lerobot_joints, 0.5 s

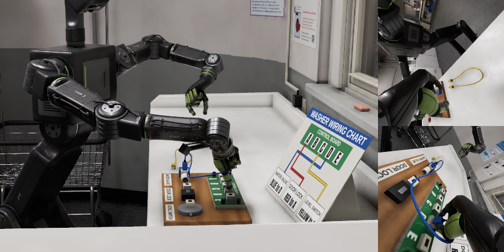R joints 72 18 -65 37 110 -81 -111, 610 -106 926, 25 22 -94, -44 89 9, 4, tips 14 33 124, 16 59 126, 7 45 63, -10 43 56, -22 42 51. L joints 34 98 -44 103 143 -84 -148, 318 372 1023, 40 -41 -82, 72 69 0, 17, tips 15 -24 125, 15 -70 126, 7 -43 74, -10 -40 66, -22 -39 59. Torso joints 454. Base. Camera 1175 -1718 1478, -39 90 -22, 92 40 0
{"right_j1.pos": 72.0, "right_j2.pos": 18.0, "right_j3.pos": -64.8, "right_j4.pos": 37.2, "right_j5.pos": 109.8, "right_j6.pos": -80.9, "right_j7.pos": -110.9, "right_grip.pos": 4, "right_thumb_x.pos": 13.8, "right_thumb_y.pos": 33.5, "right_thumb_z.pos": 123.6, "right_index_x.pos": 15.6, "right_index_y.pos": 59.2, "right_index_z.pos": 125.6, "right_middle_x.pos": 6.6, "right_middle_y.pos": 44.8, "right_middle_z.pos": 62.8, "right_ring_x.pos": -10.4, "right_ring_y.pos": 42.7, "right_ring_z.pos": 56.0, "right_little_x.pos": -21.8, "right_little_y.pos": 41.7, "right_little_z.pos": 51.3, "left_j1.pos": 34.1, "left_j2.pos": 97.6, "left_j3.pos": -43.5, "left_j4.pos": 103.3, "left_j5.pos": 143.5, "left_j6.pos": -83.7, "left_j7.pos": -147.6, "left_grip.pos": 18, "left_thumb_x.pos": 15.4, "left_thumb_y.pos": -24.2, "left_thumb_z.pos": 124.5, "left_index_x.pos": 15.2, "left_index_y.pos": -69.7, "left_index_z.pos": 125.5, "left_middle_x.pos": 6.6, "left_middle_y.pos": -43.2, "left_middle_z.pos": 74.3, "left_ring_x.pos": -9.8, "left_ring_y.pos": -40.5, "left_ring_z.pos": 65.9, "left_little_x.pos": -21.5, "left_little_y.pos": -39.5, "left_little_z.pos": 59.3, "t1.pos": 454.1, "forward.pos": 0.0, "left.pos": 0.0, "turn_left.pos": 0.0}

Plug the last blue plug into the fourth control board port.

{"right_j1.pos": 71.4, "right_j2.pos": 16.7, "right_j3.pos": -64.9, "right_j4.pos": 34.5, "right_j5.pos": 109.5, "right_j6.pos": -80.8, "right_j7.pos": -112.8, "right_grip.pos": 0, "right_thumb_x.pos": 20.0, "right_thumb_y.pos": 70.5, "right_thumb_z.pos": 105.1, "right_index_x.pos": 23.6, "right_index_y.pos": 22.2, "right_index_z.pos": 104.7, "right_middle_x.pos": 6.5, "right_middle_y.pos": 44.8, "right_middle_z.pos": 62.6, "right_ring_x.pos": -10.6, "right_ring_y.pos": 43.0, "right_ring_z.pos": 55.7, "right_little_x.pos": -21.1, "right_little_y.pos": 40.8, "right_little_z.pos": 51.9, "left_j1.pos": 34.2, "left_j2.pos": 97.3, "left_j3.pos": -43.4, "left_j4.pos": 103.1, "left_j5.pos": 143.3, "left_j6.pos": -83.9, "left_j7.pos": -147.3, "left_grip.pos": 18, "left_thumb_x.pos": 15.6, "left_thumb_y.pos": -23.6, "left_thumb_z.pos": 124.5, "left_index_x.pos": 15.2, "left_index_y.pos": -69.9, "left_index_z.pos": 125.6, "left_middle_x.pos": 6.6, "left_middle_y.pos": -43.3, "left_middle_z.pos": 74.5, "left_ring_x.pos": -9.8, "left_ring_y.pos": -40.5, "left_ring_z.pos": 65.7, "left_little_x.pos": -21.4, "left_little_y.pos": -39.4, "left_little_z.pos": 59.0, "t1.pos": 453.8, "forward.pos": 0.1, "left.pos": 0.1, "turn_left.pos": 0.0}
